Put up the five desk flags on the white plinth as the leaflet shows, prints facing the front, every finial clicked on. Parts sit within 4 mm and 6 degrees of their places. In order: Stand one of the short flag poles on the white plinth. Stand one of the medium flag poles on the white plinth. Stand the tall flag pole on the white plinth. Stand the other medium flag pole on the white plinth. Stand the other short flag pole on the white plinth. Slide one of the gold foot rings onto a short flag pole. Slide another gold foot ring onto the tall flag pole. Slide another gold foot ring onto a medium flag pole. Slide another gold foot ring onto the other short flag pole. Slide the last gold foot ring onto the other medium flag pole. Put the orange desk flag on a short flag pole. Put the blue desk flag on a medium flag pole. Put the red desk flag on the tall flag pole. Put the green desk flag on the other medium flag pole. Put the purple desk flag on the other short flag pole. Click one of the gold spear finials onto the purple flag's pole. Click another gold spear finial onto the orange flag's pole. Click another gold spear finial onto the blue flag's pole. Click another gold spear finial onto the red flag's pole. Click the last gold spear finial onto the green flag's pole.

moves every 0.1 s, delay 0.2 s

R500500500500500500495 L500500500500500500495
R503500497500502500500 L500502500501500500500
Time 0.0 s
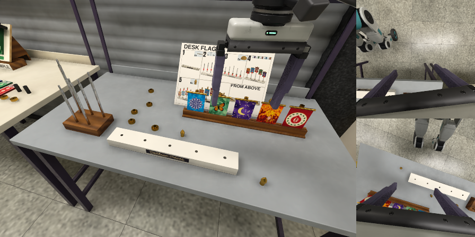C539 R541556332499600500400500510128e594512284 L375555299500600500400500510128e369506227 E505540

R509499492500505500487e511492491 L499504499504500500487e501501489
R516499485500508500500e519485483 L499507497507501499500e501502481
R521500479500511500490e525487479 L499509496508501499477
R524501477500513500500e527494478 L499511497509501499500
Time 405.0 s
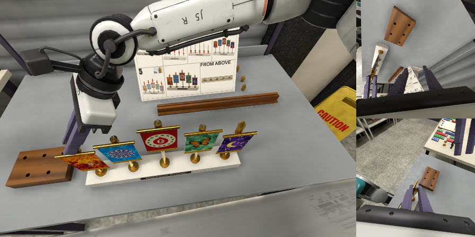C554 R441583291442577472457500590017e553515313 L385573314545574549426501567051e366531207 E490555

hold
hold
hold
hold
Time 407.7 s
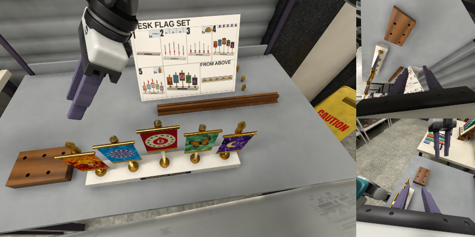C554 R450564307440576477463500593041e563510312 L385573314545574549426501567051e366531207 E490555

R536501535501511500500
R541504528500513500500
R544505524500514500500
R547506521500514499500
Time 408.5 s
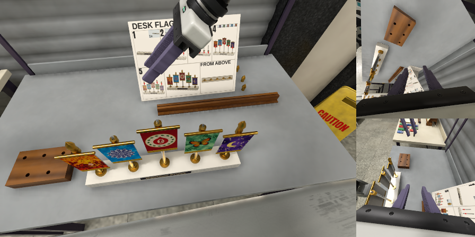C554 R486566334435576501501499600041e596510304 L385573314545574549426501567051e366531207 E490555

R548507518500515499500
R547508518499515499500
R548508519499515499500
R550508519500515499500
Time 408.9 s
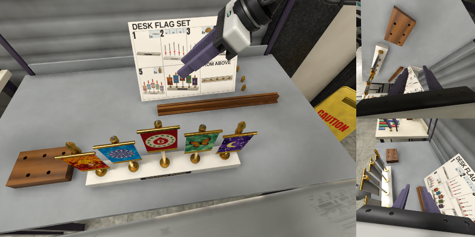C554 R508569342437576516524499597041e612512294 L385573314545574549426501567051e366531207 E490555

R550507517500515500500e524509473
R550507515500515500500e521509473
R549507515500515499500
R549510516500515499500
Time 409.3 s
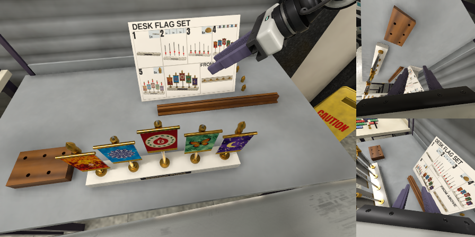C554 R530573350442576530546500589041e624517282 L385573314545574549426501567051e366531207 E490555

R548514520500515500500
R546519524500515500500
R540524528500514499500
R535529530500513499500
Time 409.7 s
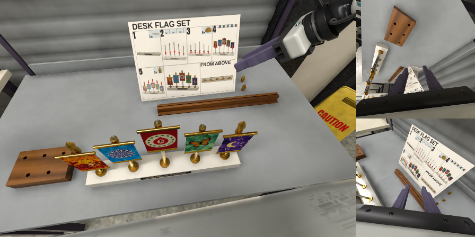C554 R552578358451576542565500576041e631523271 L385573314545574549426501567051e366531207 E490555

R530534530500512499500
R527537529500512500500e493500513
R525537529501512500500
R523536529501512500500e491507517
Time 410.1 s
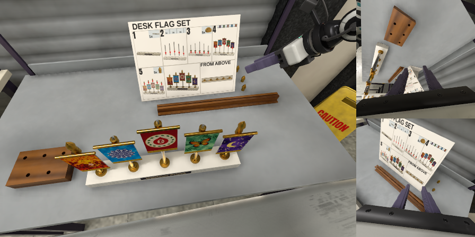C554 R567592370460577551579500562041e631526272 L385573314545574549426501567051e366531207 E490555

R519540526500510500500e488511522
R514541524500508499500
R506538519
R500533514501501500500
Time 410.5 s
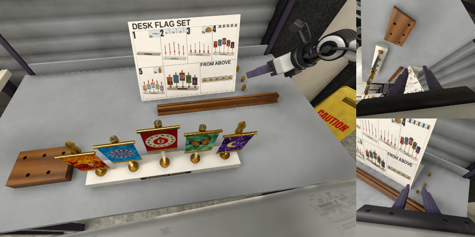C554 R577609382469577556588500548041e627528280 L385573314545574549426501567051e366531207 E490555

R497525509
R497518505
R498509502
hold
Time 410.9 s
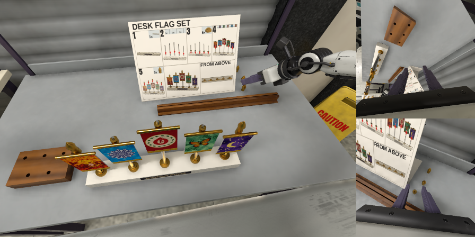C554 R577623388470577557589500546041e621534288 L385573314545574549426501567051e366531207 E490555

hold
hold
R500500501
R500502501
R500505500
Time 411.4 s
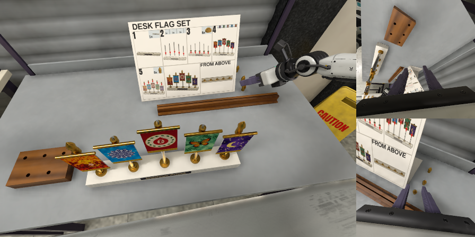C554 R577624388471576557589499546041e620535289 L385573314545574549426501567051e366531207 E490555

R500506501
R499506501
R499506501
R500506501
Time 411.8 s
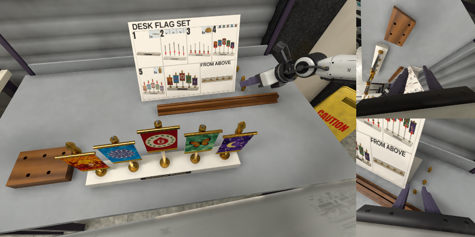C554 R577626388471576557589499546041e620536289 L385573314545574549426501567051e366531207 E490555

R500505500
R500505500
R500506500
R499506501
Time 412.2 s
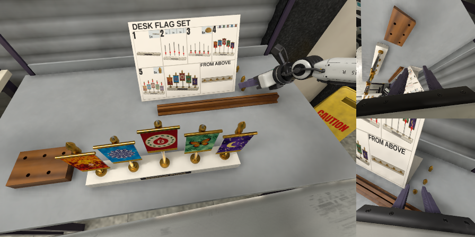C554 R576628389470576557589499546041e619537290 L385573314545574549426501567051e366531207 E490555

R499506501
R500505500
R500505500
R500505501
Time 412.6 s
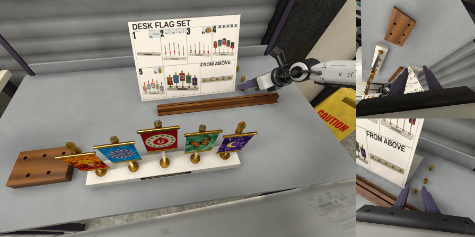C554 R576631389471576557589499546041e618538291 L385573314545574549426501567051e366531207 E490555

R501504501
R501503501
R501502500
hold
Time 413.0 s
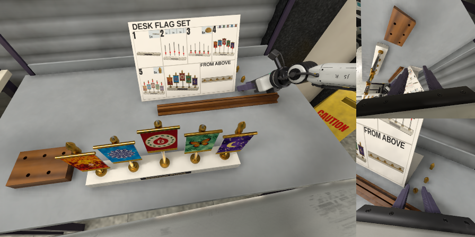C554 R576633389470576557589499546041e618540291 L385573314545574549426501567051e366531207 E490555

hold
hold
R500500500500500500460
hold
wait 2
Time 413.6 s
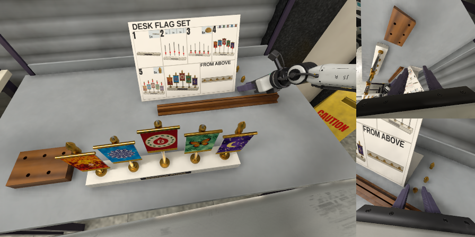C554 R576633389470576557589499546041e617540292 L385573314545574549426501567051e366531207 E490555

hold
hold
R500497500
R500490500
